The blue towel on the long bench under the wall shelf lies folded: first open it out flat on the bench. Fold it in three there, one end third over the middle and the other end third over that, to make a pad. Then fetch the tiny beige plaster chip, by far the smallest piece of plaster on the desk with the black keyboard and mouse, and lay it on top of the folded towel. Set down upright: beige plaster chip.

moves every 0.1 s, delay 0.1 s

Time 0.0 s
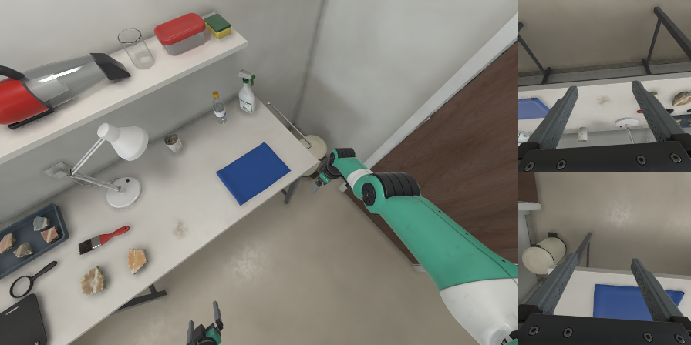C566 R564707326500600500419500441080e565602283 L450706213472588539419500441080e501627144 E463566

hold
E506499
E523497
E548494
E576490
E603486
E628483
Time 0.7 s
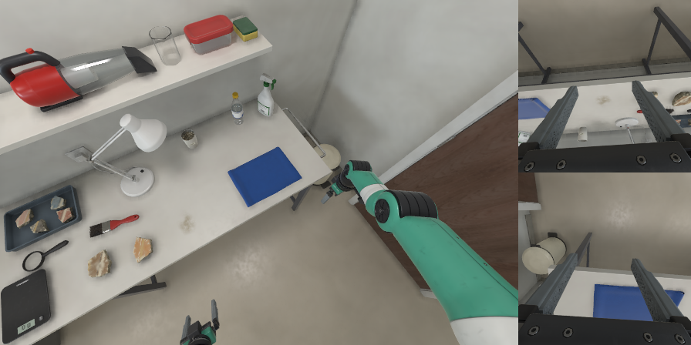C565 R578707314500600500411500454080e572603271 L448706220478588543411500454080e487627144 E473564

E648480
E663478
E672477
E675477
E672477
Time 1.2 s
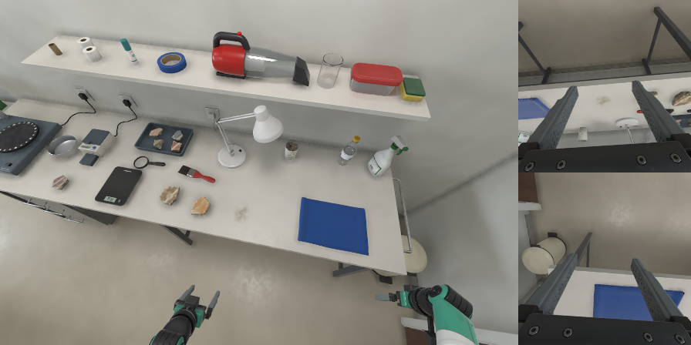C559 R611709233500600500404500530080e577604206 L453708257514588546404500530080e427629175 E517558

E662478
E647480
E626483
E602487
E573491
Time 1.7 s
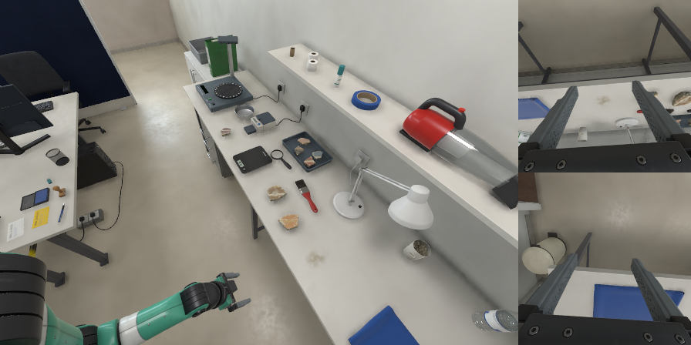C552 R573711146500600500459500591080e531607154 L486710280544588520459500591080e409631245 E565552

E543495
hold
hold
hold
hold
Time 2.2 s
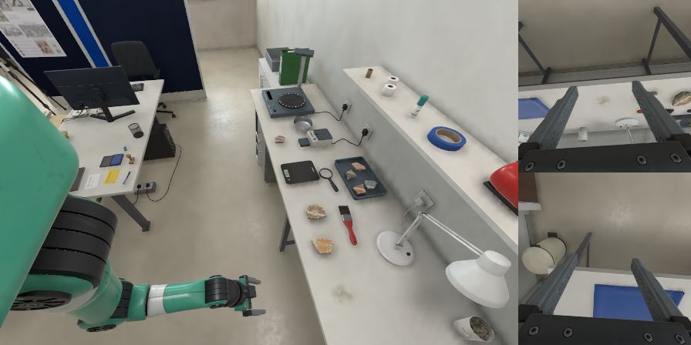C551 R549712129500600500483500599080e510607147 L499711281547588508483500599080e415632266 E580550

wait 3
B501501495
B502502488
B503503478
B504504469
B506505460
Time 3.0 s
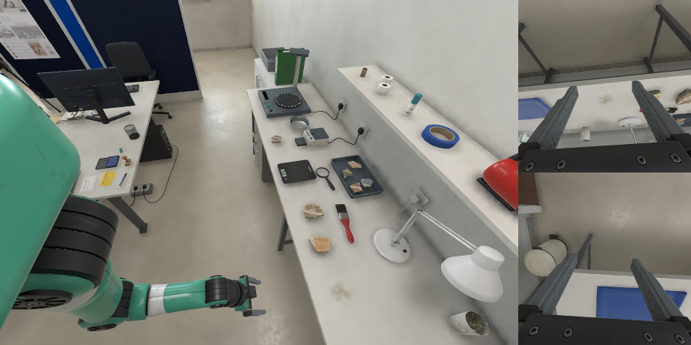C551 R549712129500600500483500599080e510607147 L500711281547588508484500599080e415632267 E580550

B507506452
B508507445
B509507438
B510508432
B511509427
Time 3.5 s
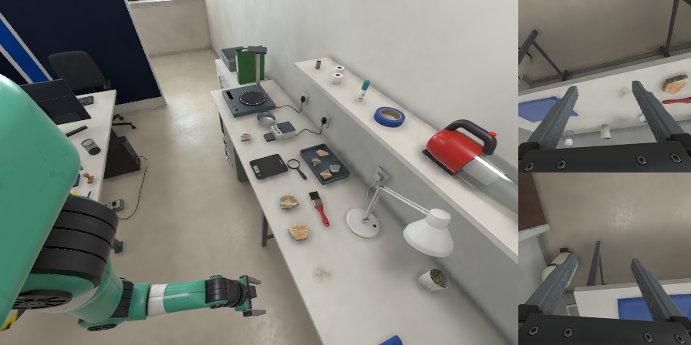C551 R549712129500600500483500599080e510607147 L499711281547588508484500599080e415632267 E580550

B512510423
B512510420
B512510418
B512510416
B513510416
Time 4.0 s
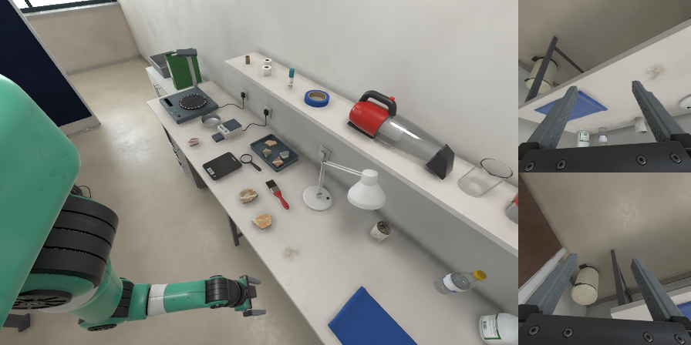C551 R549712129500600500483500599080e510607147 L500711281547588508483500599080e415632267 E580550

B513510417
B512510419
B512510422
B511509426
B510508431
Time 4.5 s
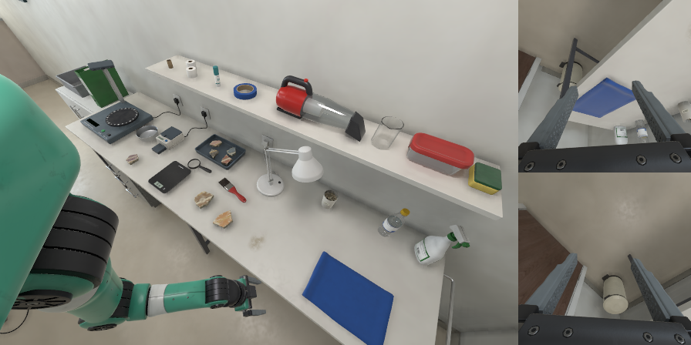C551 R549712129500600500483500599080e510607147 L499711281547588508483500599080e415632267 E580550

B509508436
B509507443
B508506450
B506505458
B504504467
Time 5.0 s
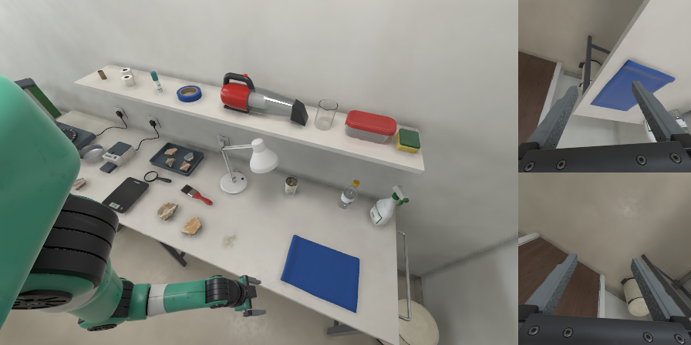C551 R549712129500600500483500599080e510607147 L500711281547588508484500599080e415632267 E580550

B503503476
B502502485
hold
hold
hold
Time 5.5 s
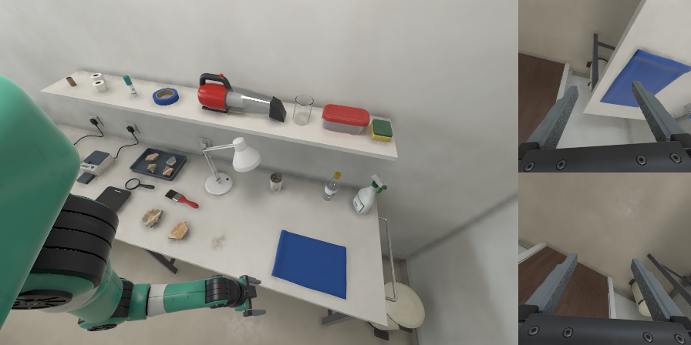C551 R549712129500600500483500599080e510607147 L500711281547588508484500599080e415632267 E580550

B500500499
R503501501500499499500
R507503502499498496500
R512505505499496493500
R518506506498494490500e495509507
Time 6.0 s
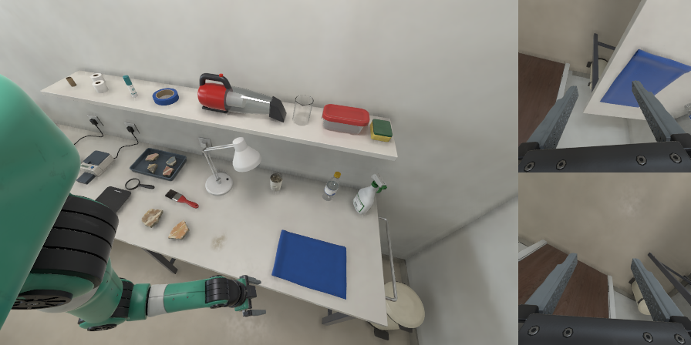C551 R551712129503600499482501598080e509608148 L500711281547588508484500599080e415632267 E580550

R524506508498493488500e490516510
R528507511497491485500e486521513
R533505512496490482500
R536502515494489479500
R537498517493488477500
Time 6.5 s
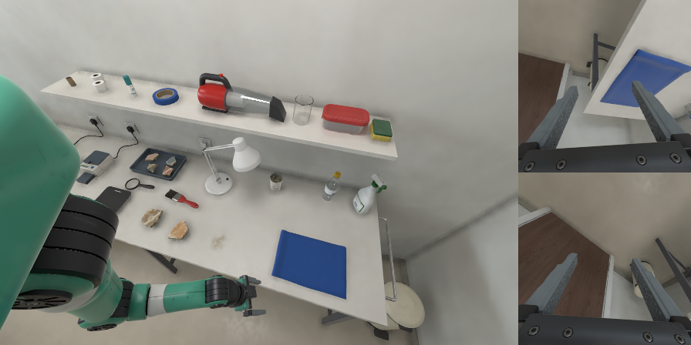C551 R563715134525597496470511595080e506614152 L500711281547588508483500599080e415632267 E580550

R538493520491487474500
R537485521489487472500
R535475523487487469500
R534460524484486466500
R536441527477484463500
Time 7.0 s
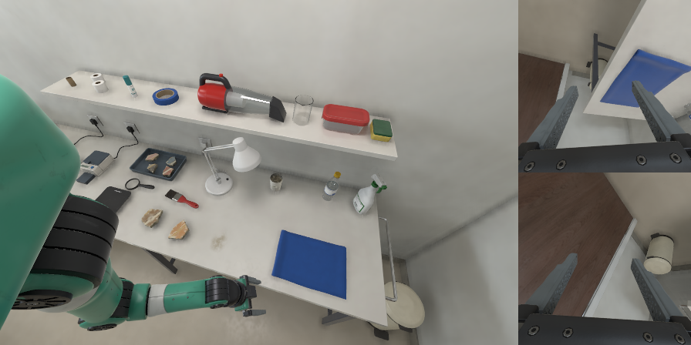C551 R580708143564576491463542583080e494625161 L500711281547588508483500599080e415632267 E580550

R544415535468480460500
R554394550461476459500
R557387566459474461500
R553393581461473465500
R544403593464473469500
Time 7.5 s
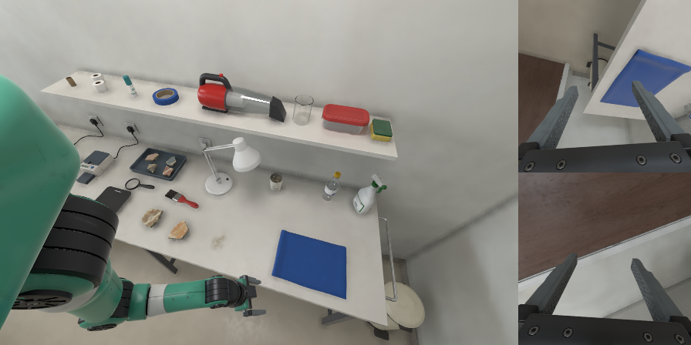C551 R603667164598520494482593533080e485630170 L500711281547588508483500599080e415632267 E580550

R534411603466472471500
R522418612467471472500
R509425619467469472500
R495433624467468473500
R482443625467467474500
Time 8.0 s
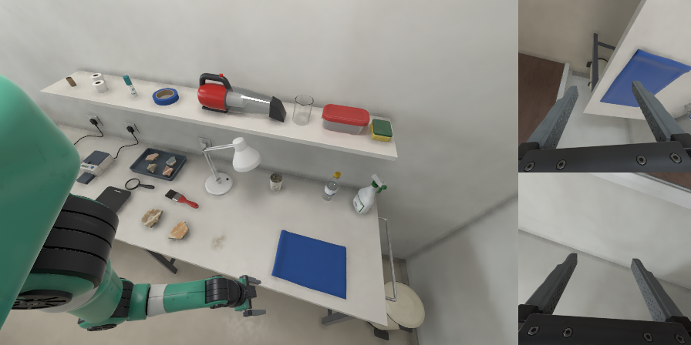C551 R615628213591484538525595480080e499622178 L500711281547588508483500599080e415632267 E580550

R470454623468467475500
R460466617468467476500
R452477610468468478500
R448487599467470479500
R447495587467472480500
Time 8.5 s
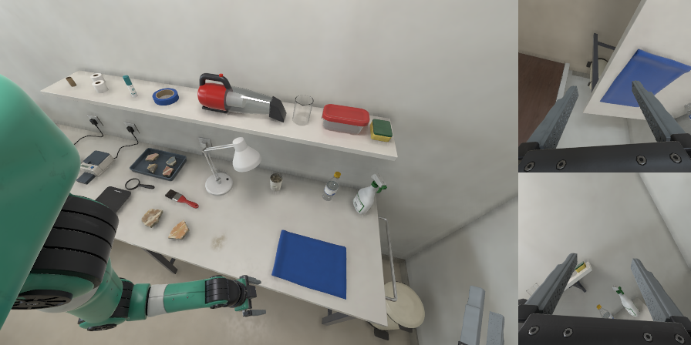C551 R599610268553489584571560463080e510610192 L500711281547588508483500599080e415632267 E580550

R448503574467474481500
R451507562468476482500
R456510549469479483500
R463510538470483485500
R471508527471486487500
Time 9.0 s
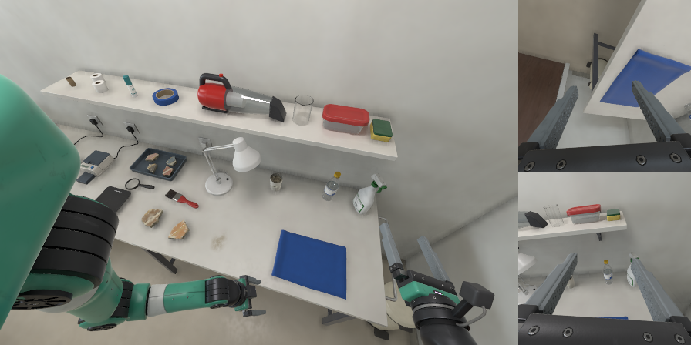C551 R577612299520525595595518476080e514596206 L500711281547588508483500599080e415632267 E580550

R479504517473490488500
R488499508476494490500
R498493500479499494500
R510483492482505497500
R520475484485511501500
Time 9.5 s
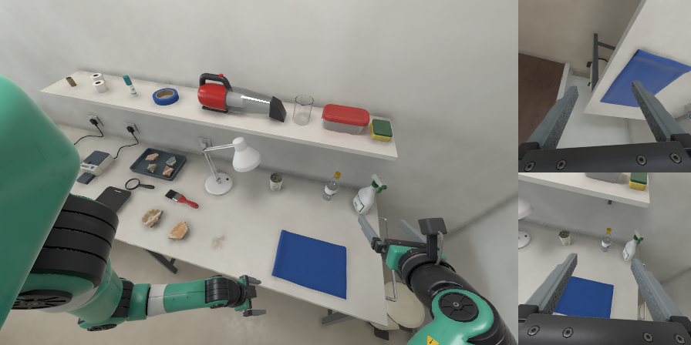C551 R570612304516558580599495484080e513583216 L500711281547588508484500599080e415632267 E580550

R525471479490515503500
R525472478494516505500
R523476480497514505500
R518480483499512504500
R514484487500509503500
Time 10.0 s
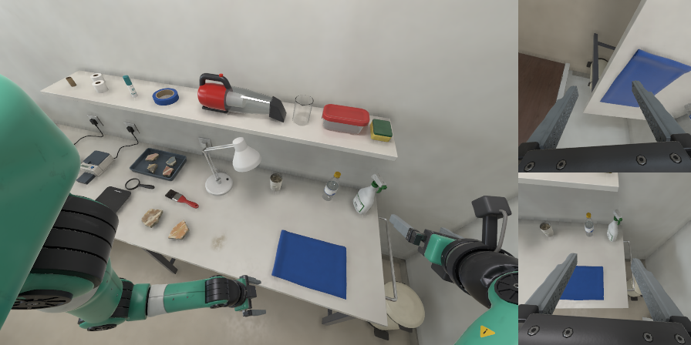C551 R581599295528569567593498463080e516569218 L500711281547588508484500599080e415632267 E580550

R509490491500506502500
R505494496500503501500
hold
hold
hold
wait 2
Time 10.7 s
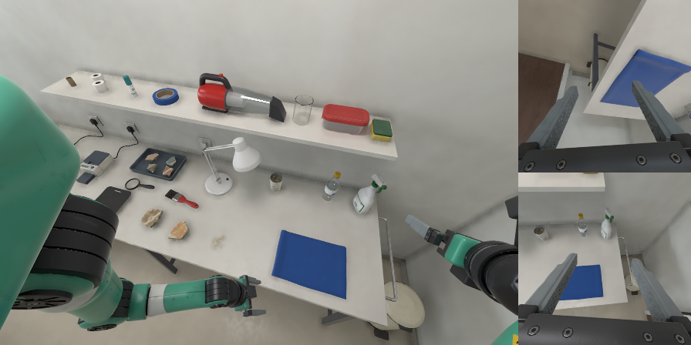C551 R584596292531569565590500457080e517566217 L500711281547588508484500599080e415632267 E580550

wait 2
L501500500
L507498499499499498500
L518495496496498495500
L533490494493496490500
L548484492489494486500
L562475492486492481500
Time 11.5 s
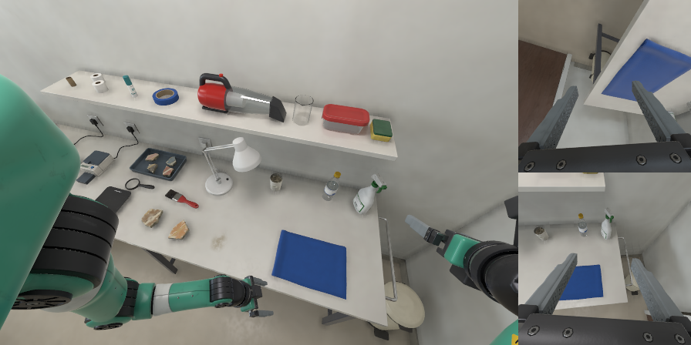C551 R584596292531569565590500457080e517566217 L508708279554584505480507598080e418633267 E580550

L574465493483491477500
L584454497481488473500
L591441503477486470500
L594427511474483467500
L594414523471480465500
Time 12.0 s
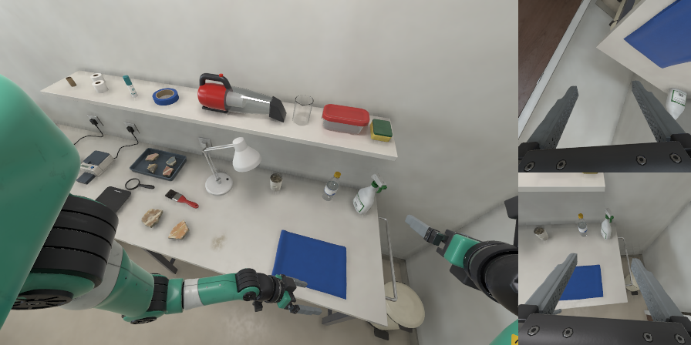C551 R584596292532569565590500456080e517566217 L545688277583556495474546585080e434636270 E580550

L590404536469477464500
L582397550466475463500
L571394563464474463500
L559396575461472464500
L546402583459471465500
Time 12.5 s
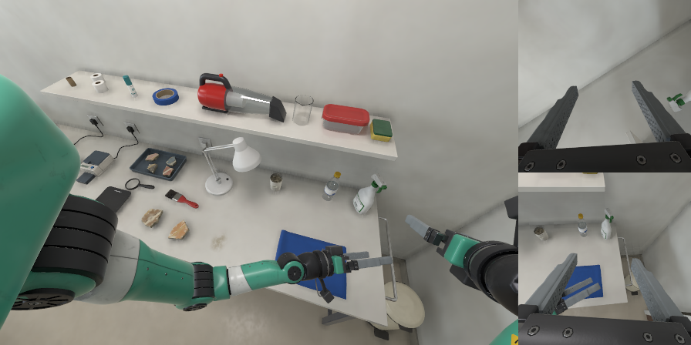C551 R584596292532569565590500456080e517566217 L584643298599504516490592538080e460633275 E580550

L533414587456470468500
L521429588454470471500
L513446583453471475500
L507460572452473478500
L503474558452475482500
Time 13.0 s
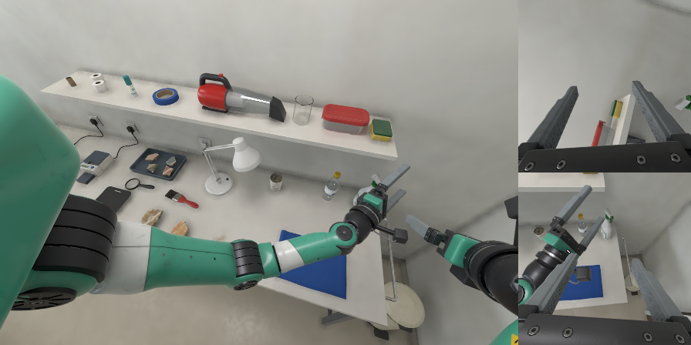C551 R584596292532569565590500456080e517566217 L597608337577490564534590473080e488617282 E580550

L502484542453477485500
L501491527454480489500
L501494511456484492500
L501496498458488495500
L501495487462490497500
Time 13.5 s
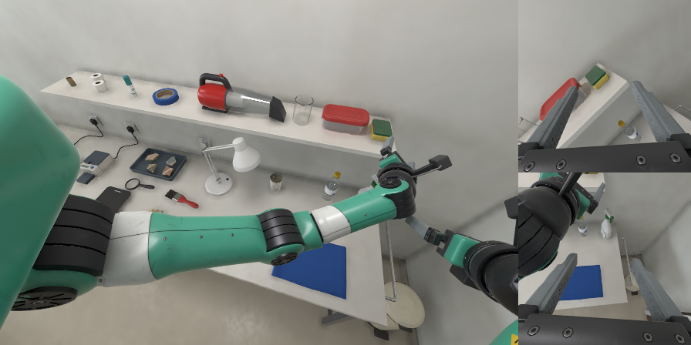C551 R584596292532569565590500456080e517566217 L598602352554532578564545437080e506593288 E580550

L501493479465493498500
L500492475469495500500
L499491474474497501500
L498491475479498501500
L498492478483499501500
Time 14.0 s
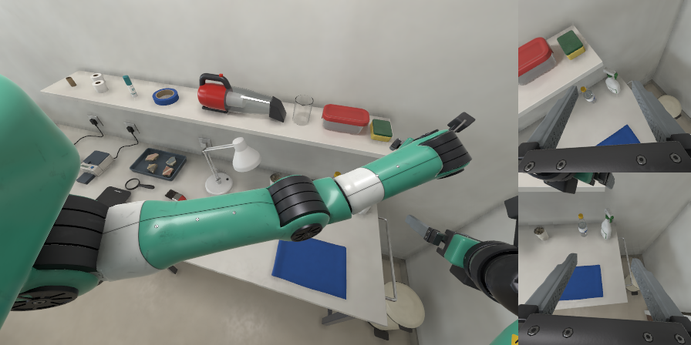C551 R584596292531569565590500457080e517566217 L598598342548566558571510430080e512572290 E580550

L498493484488500501500
L499495490493500501500
hold
hold
hold
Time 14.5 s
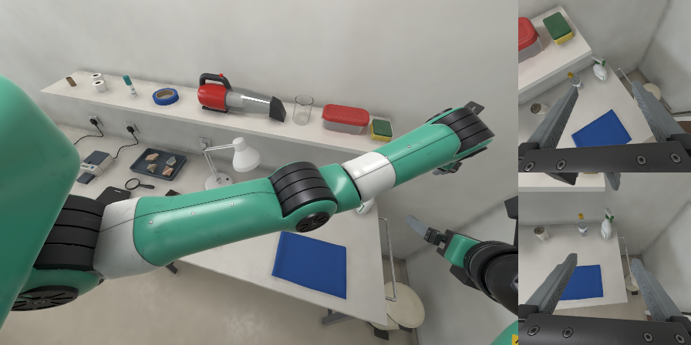C551 R584596292531569565590500457080e517566217 L598596336547574548571500430080e513565291 E580550

hold
hold
L499500501
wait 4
R500502501 L500501500
R500505500e500504501 L500504500e500504501
R500509500e500509500 L500509500e500508501
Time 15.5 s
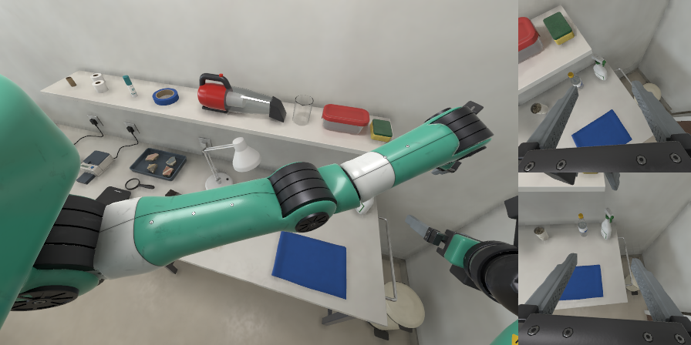C551 R584596292531569565590500457080e517566217 L597596337547574548571500430080e513565291 E580550

R500513500e500514500 L500513500e500513501
R500516500e500516500 L500516500e500516501
R500519500e500519500 L500519500e500519501
R500522500e500522500 L500522500e500522501
R500527500e500526500 L500527500e500526501
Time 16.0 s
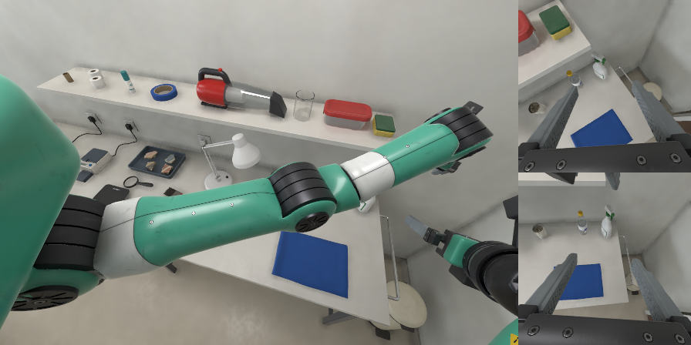C551 R584596292531569565590500457080e517566217 L597596337547574548571500430080e513566291 E580550

R499529500e499529500 L500530500e500529500
R500526500e500526500 L500527500e500526500
R500524500e500523500 L500524500e500524501
R500523500e500523500 L500522500e500523501
R500521500e500521500 L500520500e500521501
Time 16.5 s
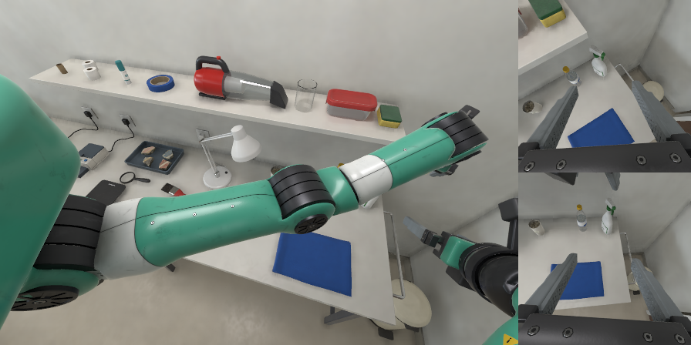C551 R584598292531569565590500457080e517567217 L597598337547574548571500430080e513567291 E580550

R500523500e500523500 L500522500e500523501
R500524500e500524500 L500523500e500524501
R500524500e500523500 L500524500e500524501
R500523500e500523500 L500524500e500523501
R500521500e500521500 L500522500e500522501
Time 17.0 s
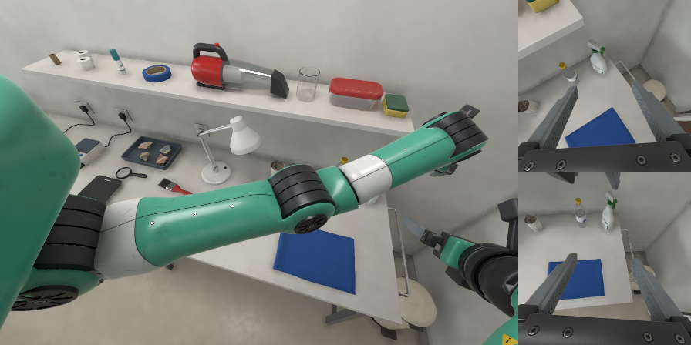C551 R584598292531569565590500457080e517567217 L597598337547574548571500430080e513567291 E580550

R500519500e500520500 L500519500e500520501
R500521500e500521500 L500521500e501522501
R500523500e500523500 L500523500e500523501
R500523500e500523500 L500524500e500523500
R500524500e500524500 L501524500e500524500
